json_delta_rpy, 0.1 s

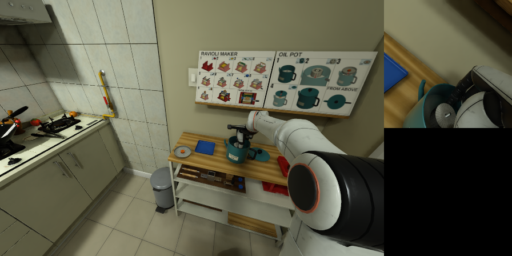R 701 2 900, 4 0 -100, 100 0 4, 31, tips 21 31 177, 21 102 178, 9 64 89, -14 61 80, -31 59 72. Camera 30 173 1419, 83 16 -53, 19 -98 0

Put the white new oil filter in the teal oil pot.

{"arm": {"grip": 0.25, "index": {"index_x": 0.2, "index_y": 1.6, "index_z": 0.1}}}
